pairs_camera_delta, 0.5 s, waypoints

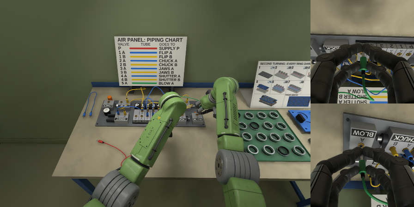R 256 35 836, -11 40 91, -98 11 -16, 0, tips 18 -6 146, 18 7 146, -18 12 147, -18 -12 147. L 56 89 752, -1 32 95, -100 0 -1, 0, tips 18 6 146, 18 -7 146, -18 -9 147, -18 15 147. Base. Head 0 46. Camera 749, 0 -70 -72

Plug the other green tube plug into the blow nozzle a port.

R: position x=-2 y=+18 z=+31 rotation rx=+0.2 ry=+0.0 rz=+0.0 thumb thumb_x=+0 thumb_y=+3 thumb_z=-2 index index_x=+0 index_y=-4 index_z=-2 middle middle_x=+0 middle_y=-9 middle_z=-3 ring ring_x=+0 ring_y=+9 ring_z=-3 | L: position x=+0 y=+0 z=+0 grip=+1 thumb thumb_x=+0 thumb_y=-3 thumb_z=-1 index index_x=+0 index_y=+5 index_z=-2 middle middle_x=+0 middle_y=+7 middle_z=-2 ring ring_x=+0 ring_y=-10 ring_z=-4 | base forward=+0 left=+0 turn_left=+0.0
